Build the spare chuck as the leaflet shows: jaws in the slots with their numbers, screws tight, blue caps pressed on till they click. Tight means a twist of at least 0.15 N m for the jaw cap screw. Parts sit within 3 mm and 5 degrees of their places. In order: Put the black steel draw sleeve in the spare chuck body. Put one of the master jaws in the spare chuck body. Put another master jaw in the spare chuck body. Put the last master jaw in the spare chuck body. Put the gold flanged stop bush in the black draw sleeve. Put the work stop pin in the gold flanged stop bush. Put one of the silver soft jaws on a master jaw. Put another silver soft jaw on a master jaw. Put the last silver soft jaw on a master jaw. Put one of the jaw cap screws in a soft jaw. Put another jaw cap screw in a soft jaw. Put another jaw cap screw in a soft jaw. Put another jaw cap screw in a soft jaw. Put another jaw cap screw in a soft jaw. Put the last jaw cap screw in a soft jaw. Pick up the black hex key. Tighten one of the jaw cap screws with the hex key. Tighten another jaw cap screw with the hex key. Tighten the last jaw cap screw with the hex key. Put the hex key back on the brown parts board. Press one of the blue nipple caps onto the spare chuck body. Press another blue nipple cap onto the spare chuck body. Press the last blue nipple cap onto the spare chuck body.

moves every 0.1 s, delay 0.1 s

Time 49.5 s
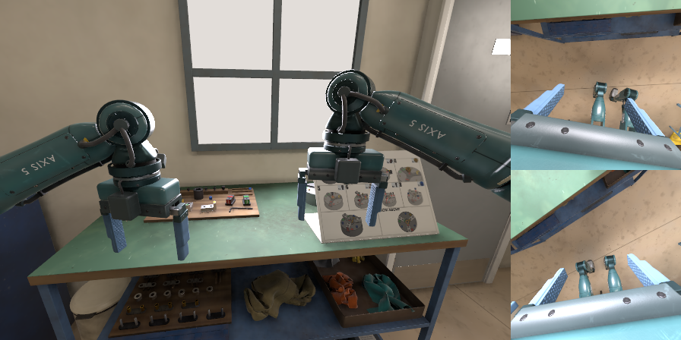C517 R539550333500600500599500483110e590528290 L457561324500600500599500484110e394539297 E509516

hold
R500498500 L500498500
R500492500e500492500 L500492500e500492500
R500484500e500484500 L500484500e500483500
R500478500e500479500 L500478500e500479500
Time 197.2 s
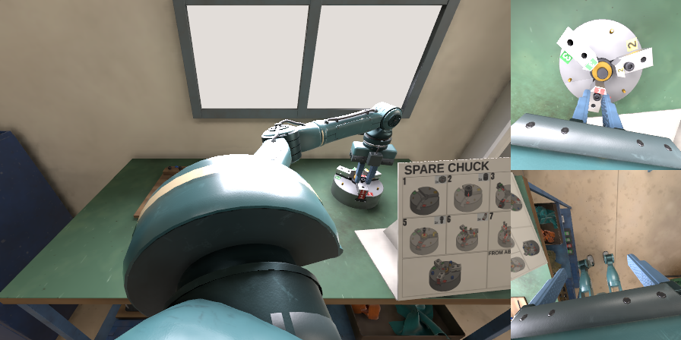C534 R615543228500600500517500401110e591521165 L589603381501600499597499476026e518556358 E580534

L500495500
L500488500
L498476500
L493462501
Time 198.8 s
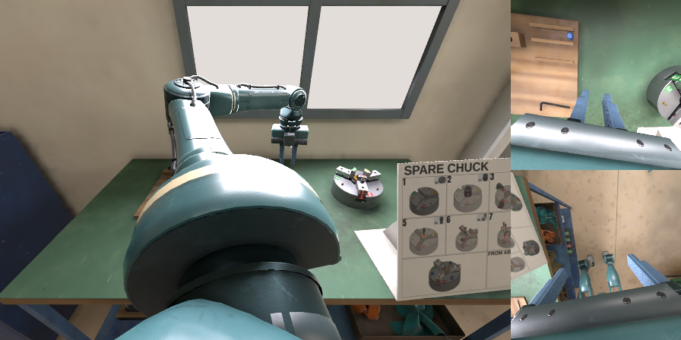C534 R615543228500600500517500401110e591521165 L524595400501600500599499485026e464529353 E580534

L443508516500497501500
L443508516500497500500
L443508516500498500500
L443509516500498501500
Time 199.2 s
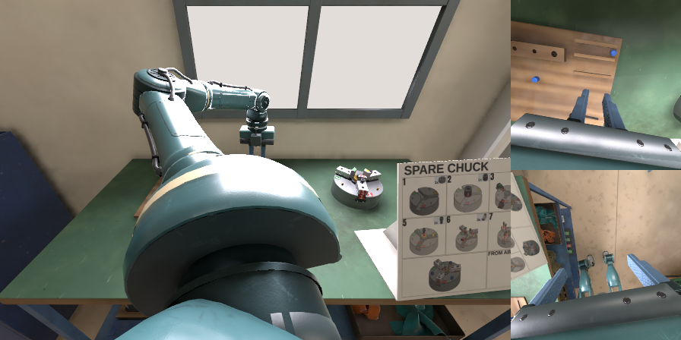C534 R615543228500600500517500401110e591521165 L498599407501600500599499489026e455526347 E580534

L443509516500497501500
L443508516500497500500
L443508516500498500500
L443509516500498501500
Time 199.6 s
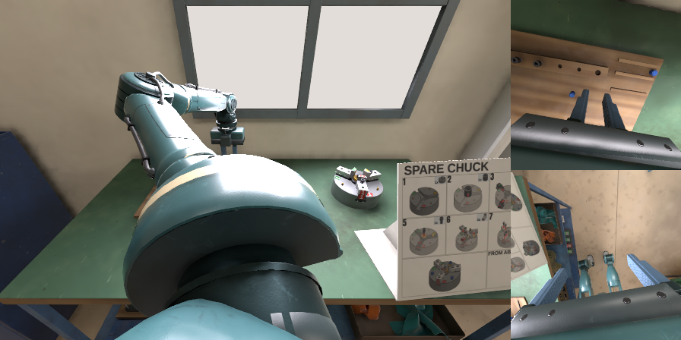C534 R615543228500600500517500401110e591521165 L473603414501600499600499493026e451528345 E580534

L445509515501497501500
L449508514
L459508511500498501500
L474508507
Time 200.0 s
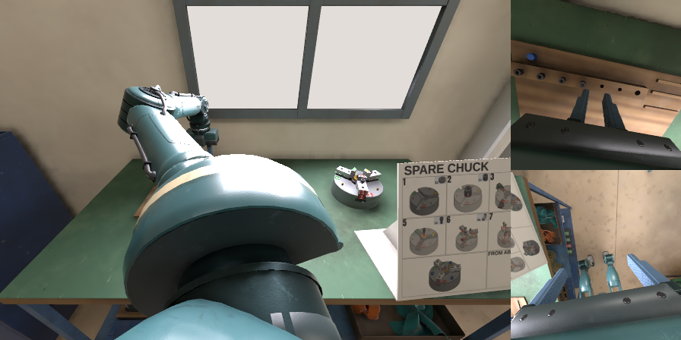C534 R615543228500600500517500401110e591521165 L451606420500600500600500496026e451535347 E580534

L488507504
L495505502
hold
hold
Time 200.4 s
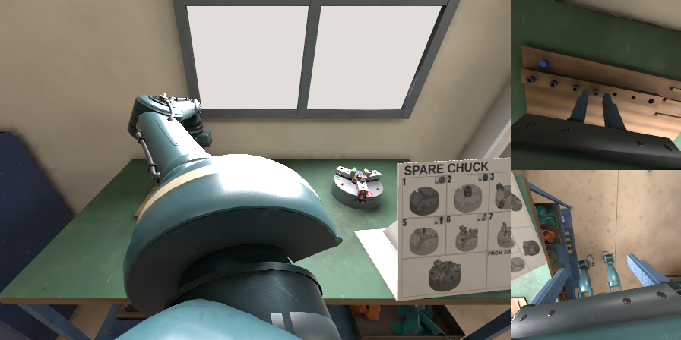C534 R615543228500600500517500401110e591521165 L448608421500600500600500497026e452538348 E580534

hold
hold
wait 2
L501506500
L501512500
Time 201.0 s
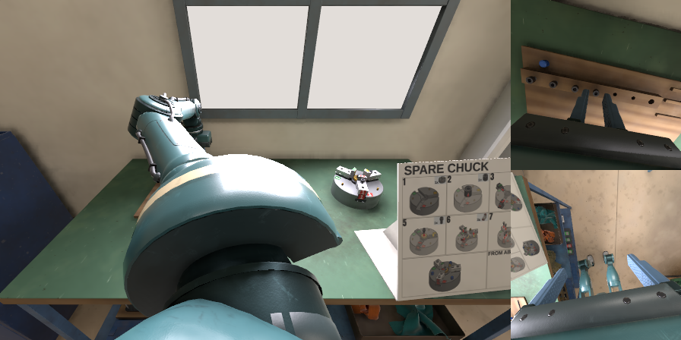C534 R615543228500600500517500401110e591521165 L448609421500600500600500497026e452538348 E580534

L501514501
L500512500
L500507500
L500502500
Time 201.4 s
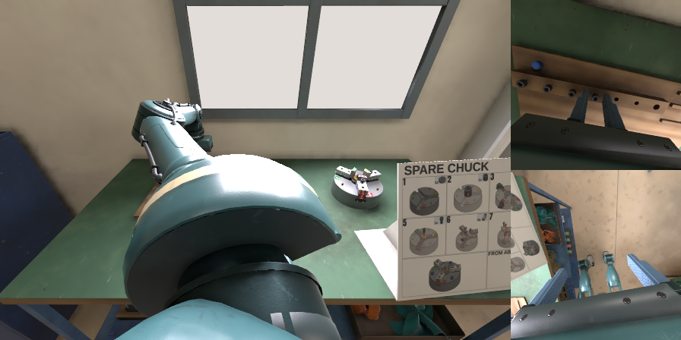C534 R615543228500600500517500401110e591521165 L448614421500600500600500497026e453541349 E580534

hold
hold
L500500500500500500481
hold
hold
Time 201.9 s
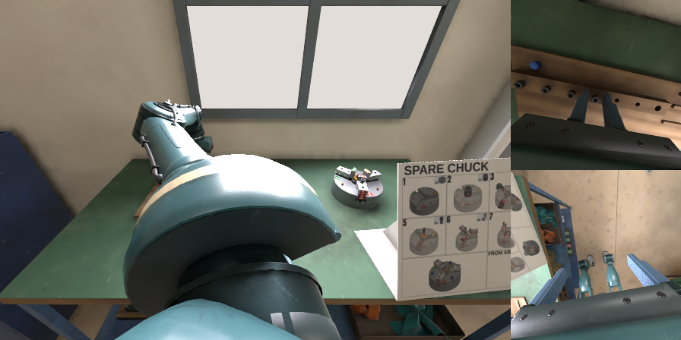C534 R615543228500600500517500401110e591521165 L448614422500600500600500497017e453541349 E580534

hold
L500499500
L500491500
L500480500
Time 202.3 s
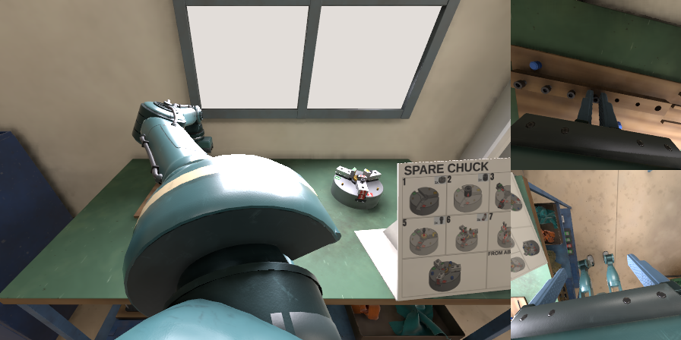C534 R615543228500600500517500401110e591521165 L448614422500600500600500497013e453540348 E580534

L503464499
L509453498500498500500
L529462495500495499500
L550479492500491499500
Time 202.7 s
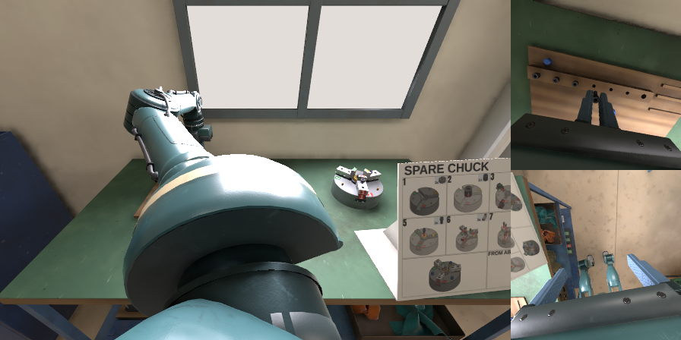C534 R615543228500600500517500401110e591521165 L451598421499600500600501499013e451530346 E580534

L561491491500489500500
L564497490500489500500
L564499490500489499500
L563499490499489499500
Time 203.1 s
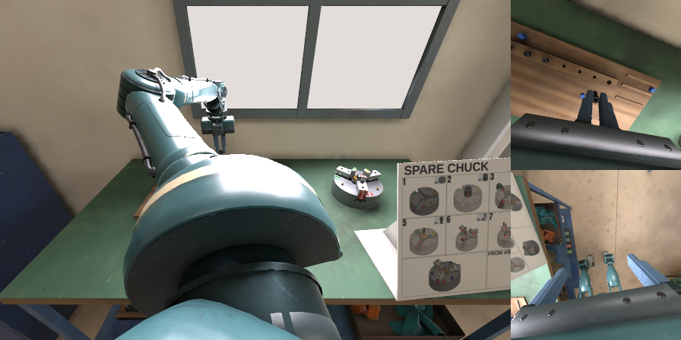C534 R615543228500600500517500401110e591521165 L478594417499600500599501515013e454525347 E580534

L563499490499489499500
L564499490500489500500
L563499490500489500500
L563499489500489499500
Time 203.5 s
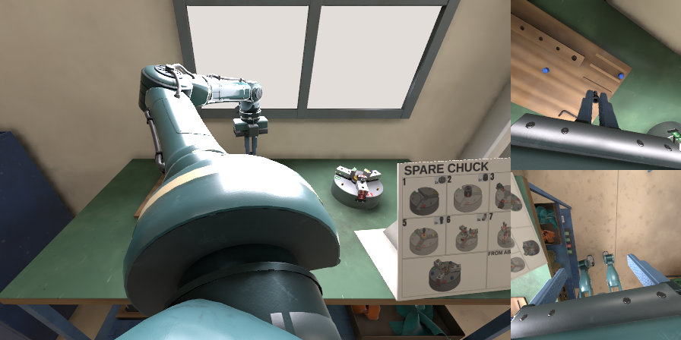C534 R615543228500600500517500401110e591521165 L506594412499600500595501531013e464526352 E580534

L563499490500489499500
L563499490500489500500
L563499490500489500500
L563499490500489500500
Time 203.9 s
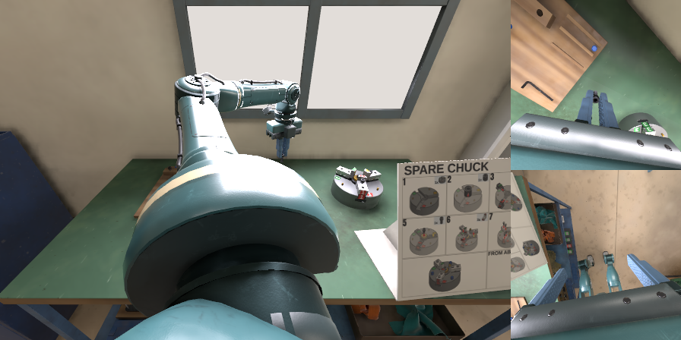C534 R615543228500600500517500401110e591521165 L537593406499600500587501549013e478535359 E580534

L562499491500489500500
L562500491500489499500
L563500490501489499500
L562499490501489500500
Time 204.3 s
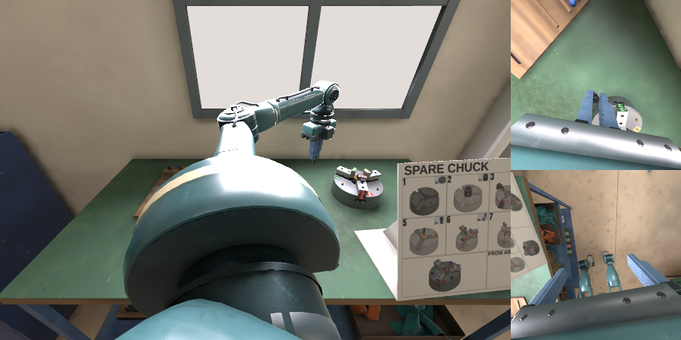C534 R615543228500600500517500401110e591521165 L564593402500600499578501563013e503552361 E580534

L555499491501491500500
L546500493501493500500
L528503497501495500500
L513506499
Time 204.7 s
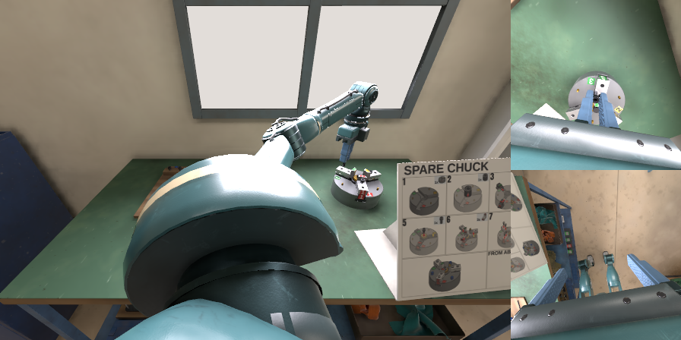C534 R615543228500600500517500401110e591521165 L583593398499600499571501571013e524554356 E580534

L504505501
hold
L500501500
hold
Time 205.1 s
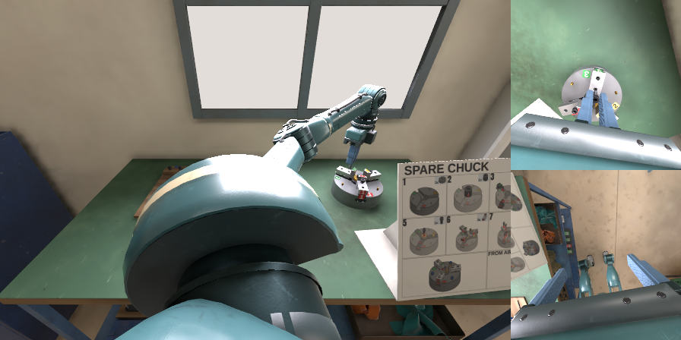C534 R615543228500600500517500401110e591521165 L585595399499600500570501572013e525555356 E580534

hold
hold
hold
L500502499
L500504499500500499500
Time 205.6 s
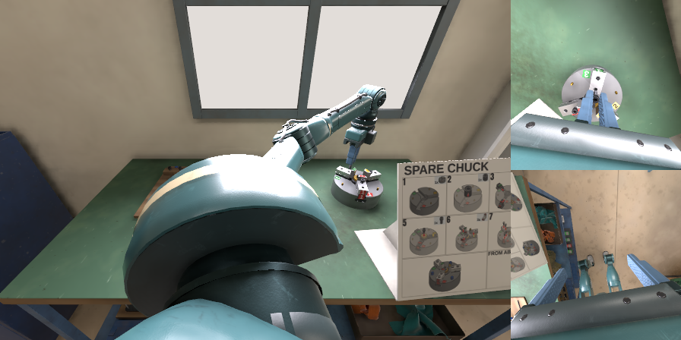C534 R615543228500600500517500401110e591521165 L585595398499600500570500571013e525555356 E580534

L500506500
L500507500
L500508500
L500509500
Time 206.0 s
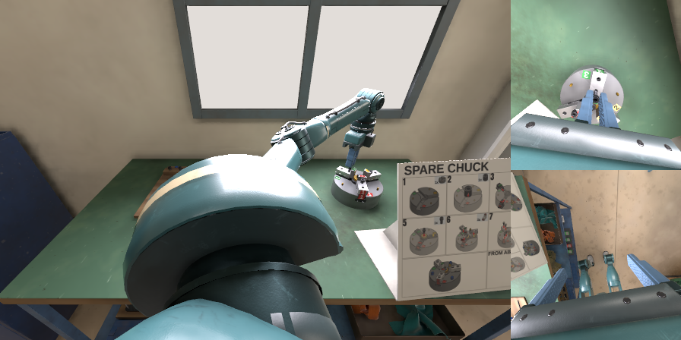C534 R615543228500600500517500401110e591521165 L585598398500600500570500572013e524556356 E580534

L500510500e497501501
L500509500
L500507500
L500506500
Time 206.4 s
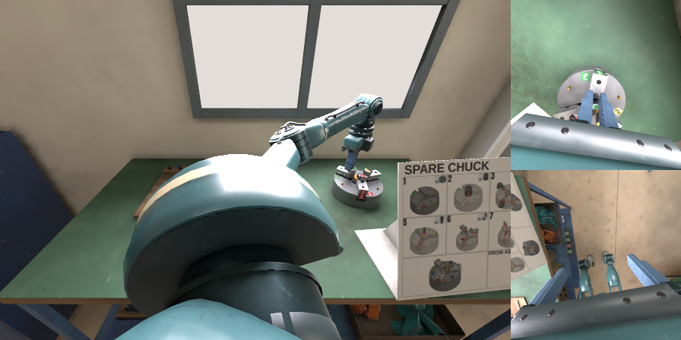C534 R615543228500600500517500401110e591521165 L585602398500600500570500572013e523557356 E580534

hold
hold
L500501500500500500515
L500501500500500500514
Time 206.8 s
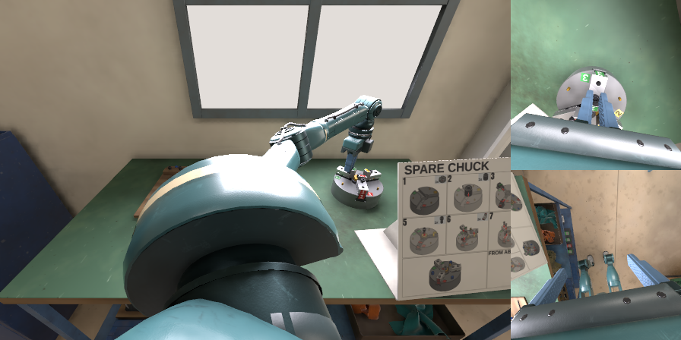C534 R615543228500600500517500401110e591521165 L585602398500600500570500572013e523557356 E580534

hold
hold
hold
L500500500
L500496500
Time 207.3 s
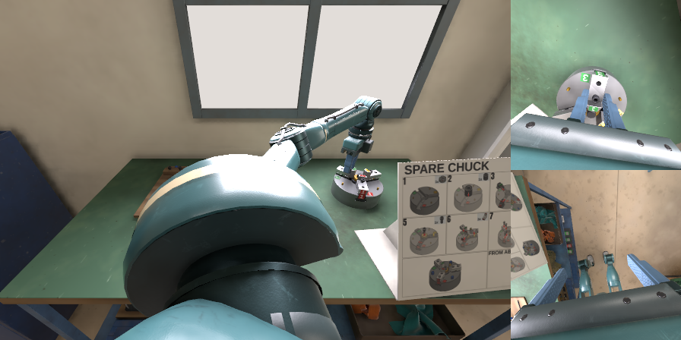C534 R615543228500600500517500401110e591521165 L585602398500600500570500572027e523557356 E580534

L499488500
L487484502
L467486504500502500500
L451493508500503500500
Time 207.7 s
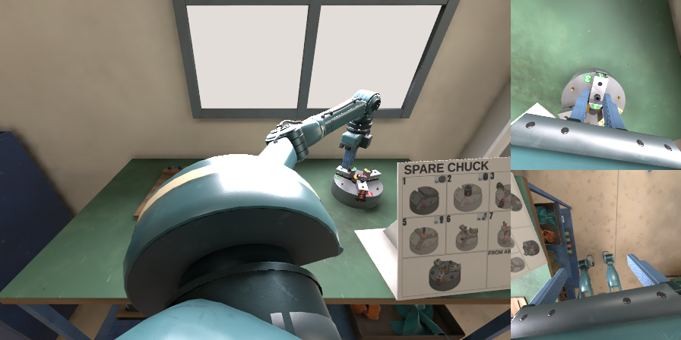C534 R615543228500600500517500401110e590521165 L578597399500600500571500571027e516556359 E580534

L442499509500504500500
L440503508500504500500
L439503508499504500500
L439504508499504500500
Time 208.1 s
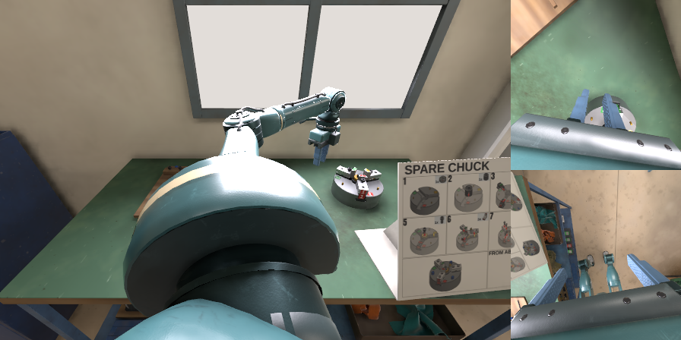C534 R615543228500600500517500401110e591521165 L549598404500600500575500566027e489545362 E580534

L439504508499504500500e457451489
L438504509499503500500
L438505509500503500500
L438505509500503500500
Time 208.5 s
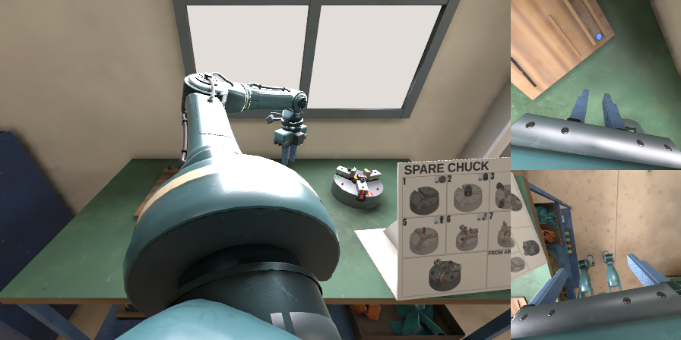C534 R615543228500600500517500401110e591521165 L525600407500600500578499563027e472526356 E580534

L439504509500504500500
L438505509500504501500
L438505509500503501500
L439505510500503500500
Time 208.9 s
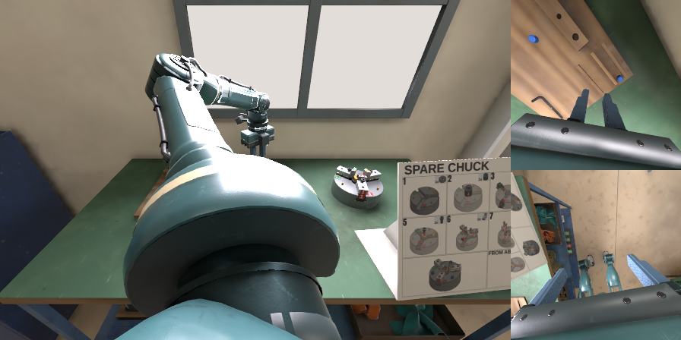C534 R615543228500600500517500401110e591521165 L495602412501600500582499558027e462520350 E580534

L439505509499504500500
L439505509500504501500
L438505509500504501500
L438505509500504501500
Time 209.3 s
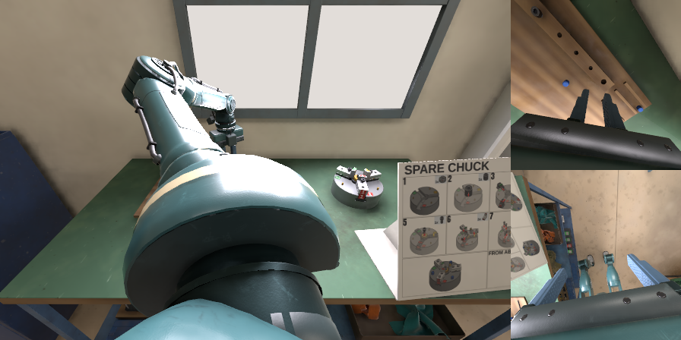C534 R615543228500600500517500401110e591521165 L471604416501600500585500553027e455523346 E580534

L439505509500503501500
L441505508500503501500
L445505507500503500500
L456505506500503500500
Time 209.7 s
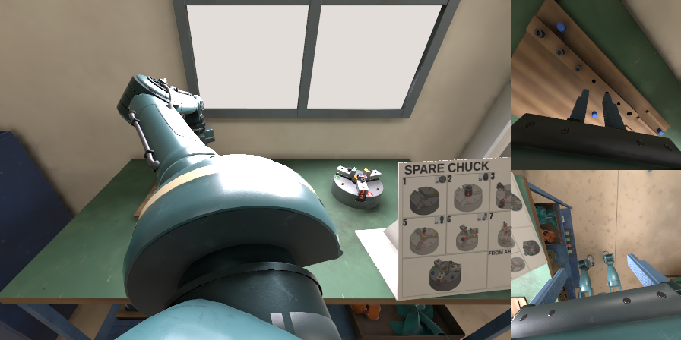C534 R615543228500600500517500401110e591521165 L445605420501600500587499549027e452532347 E580534

L473506504500502501500
L487506503
L495504502
L499502500
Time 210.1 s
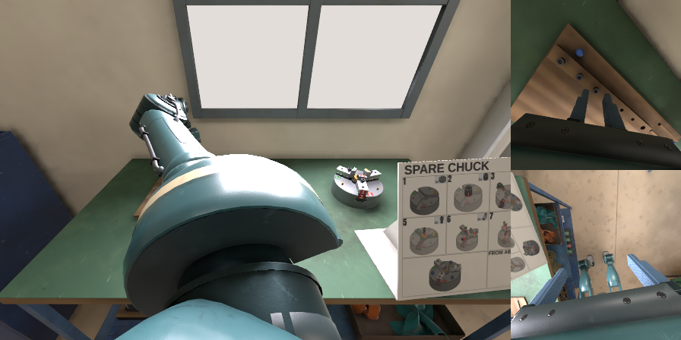C534 R615543228500600500517500401110e591521165 L437608421500600500588500548027e454538349 E580534

hold
hold
L500500501
hold
hold
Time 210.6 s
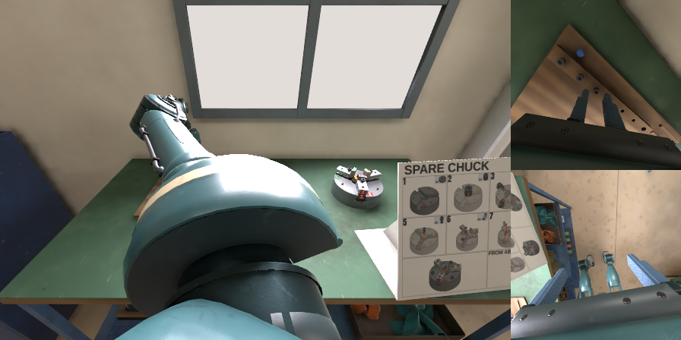C534 R615543228500600500517500401110e591521165 L437608421500600500588500548027e454538349 E580534

hold
hold
hold
L501501500
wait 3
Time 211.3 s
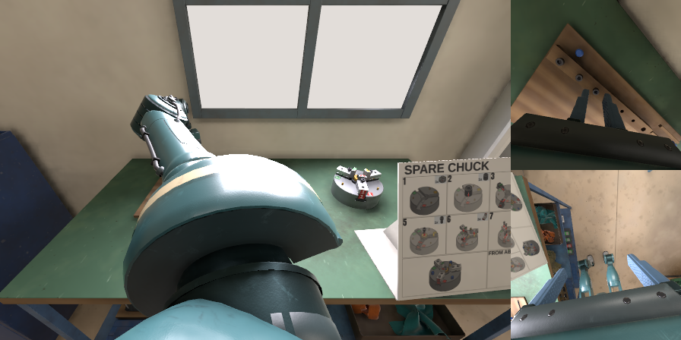C534 R615543228500600500517500401110e591521165 L438608421500600500588500548027e454538349 E580534

L501505499
L501511499
L501514500
L501513500
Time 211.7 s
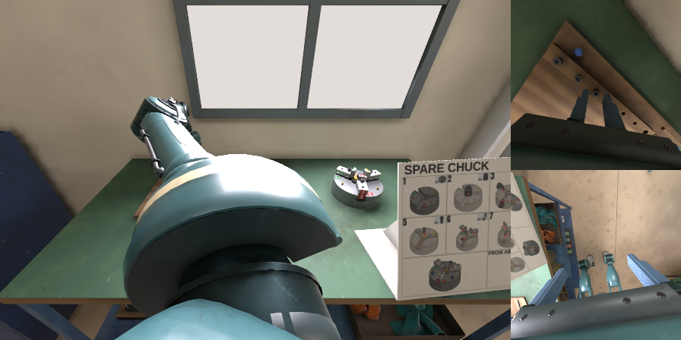C534 R615543228500600500517500401110e591521165 L438612421500600500588500548027e454540349 E580534

L500508500
hold
hold
hold
L500500500500500500481
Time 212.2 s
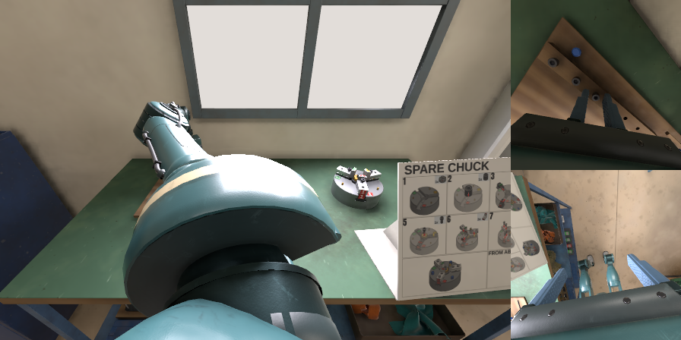C534 R615543228500600500517500401110e591521165 L438614421500600500588500548027e454541349 E580534

hold
hold
hold
hold
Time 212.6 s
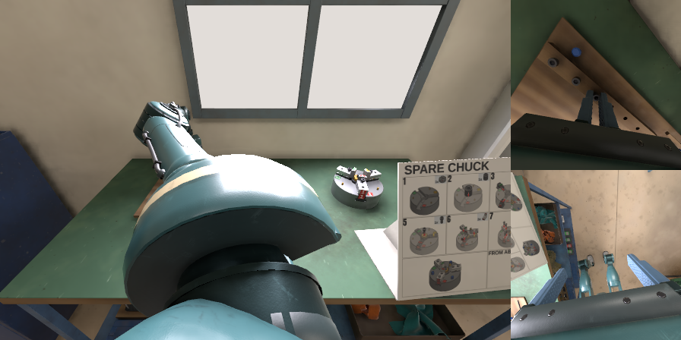C534 R615543228500600500517500401110e591521165 L438614421500600500588500548012e454541349 E580534

hold
L500495500
L500488500
L502475500
L506460500e498473495
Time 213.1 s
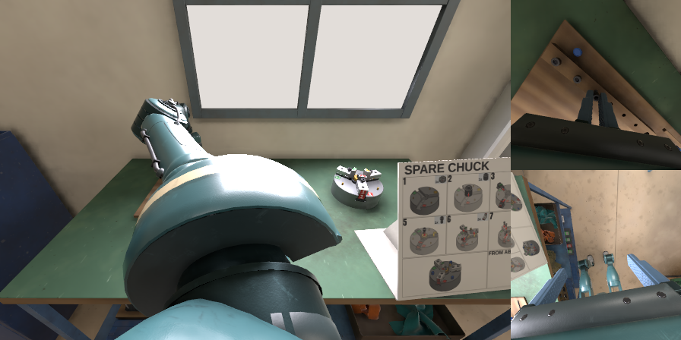C534 R615543228500600500517500401110e591521165 L438608421500600500588500548012e453537348 E580534

L520459497e498465493
L540473495e499466491
L555487493e501472493
L560494493500501499500e505478497
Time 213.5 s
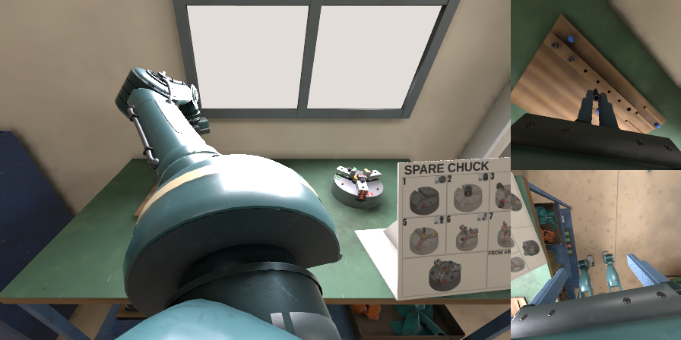C534 R615543228500600500517500401110e591521165 L454596419499600500588501548012e453523345 E580534

L561498493
L561499492
L561498492
L561498493
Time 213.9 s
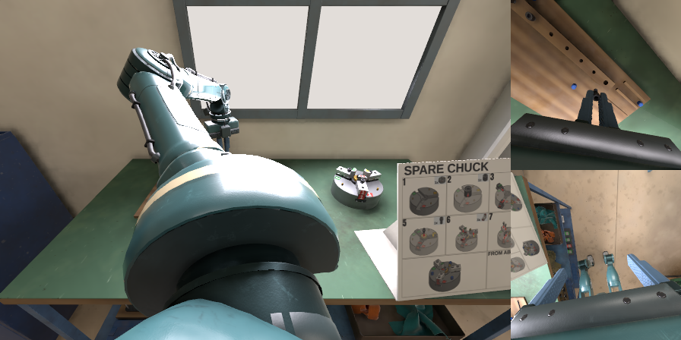C534 R615543228500600500517500401110e591521165 L480595415500600500588500547012e458518346 E580534

L561499493
L560499492
L560498492
L560498493500500500500
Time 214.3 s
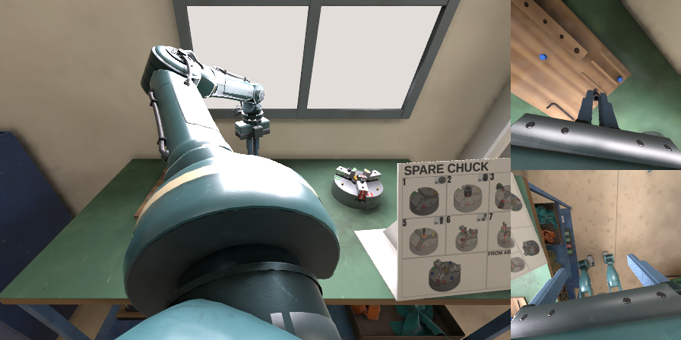C534 R615543228500600500517500401110e591521165 L507595412500600500588500547012e466519351 E580534

L560498493
L561498492
L561498492
L561499493
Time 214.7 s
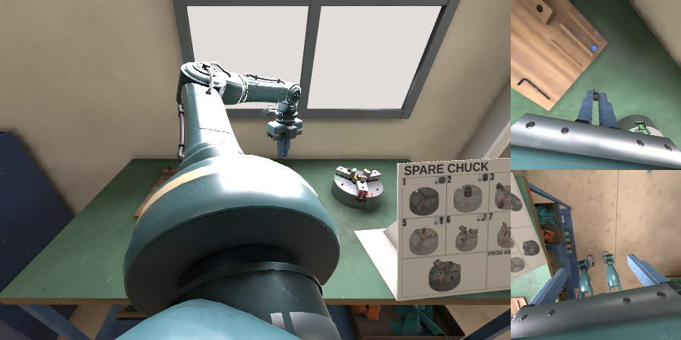C534 R615543228500600500517500401110e591521165 L534594408499600500588501547012e478528358 E580534

L559499493
L555499495e548570507
L554499495e557556499
L557498493e563531494
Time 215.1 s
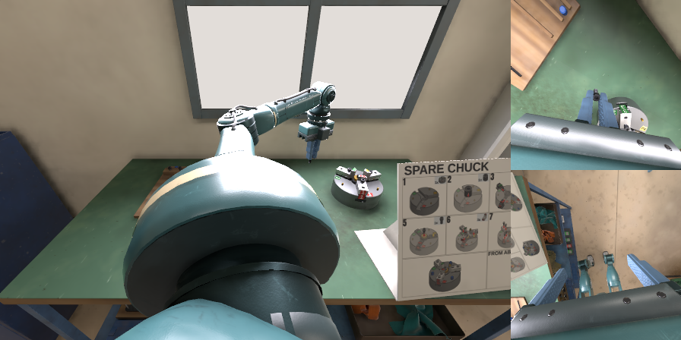C534 R615543228500600500517500401110e591521165 L558594405500600499588501548012e499554361 E580534

L556497493e562511491
L548497495
L536499497
L520503498
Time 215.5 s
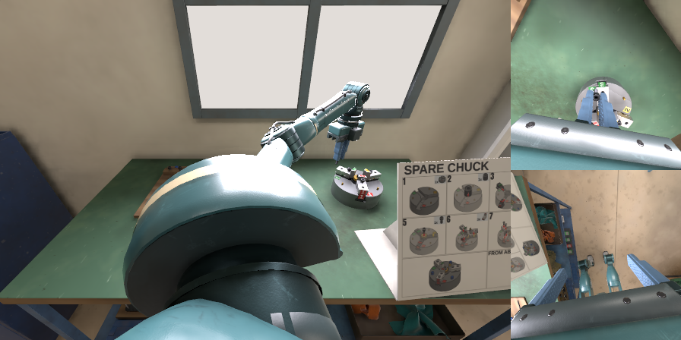C534 R615543228500600500517500401110e591521165 L580594402499600499588501547012e522556357 E580534

L508505500
L502503501
hold
hold
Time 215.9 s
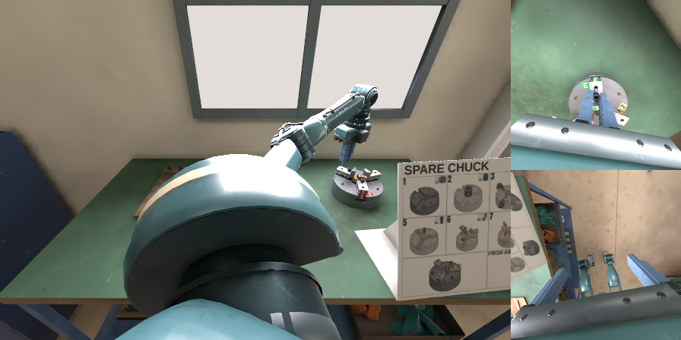C534 R615543228500600500517500401110e591521165 L581595402500600500588500547012e524556356 E580534

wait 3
L500500500
hold
hold
L500502499501500498500
L500504498501500497500
L500505499
